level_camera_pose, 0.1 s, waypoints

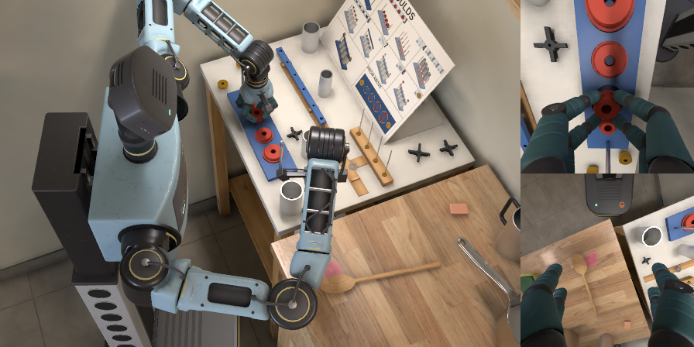R 129 1298 736, 0 100 0, -2 0 100, 112, tips 19 -66 131, 19 66 131, -19 66 131, -19 -66 131. L -4 1499 1132, 0 100 1, -93 1 -37, 15, tips 19 15 130, 19 -16 131, -19 -15 130, -19 15 130. Base. Camera 1550, 0 85 53, 100 0 0
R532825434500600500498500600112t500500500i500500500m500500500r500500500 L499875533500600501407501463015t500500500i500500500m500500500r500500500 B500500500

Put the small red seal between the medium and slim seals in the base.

L499875532500600500407500462001t499493497i500513495m500511496r500488495
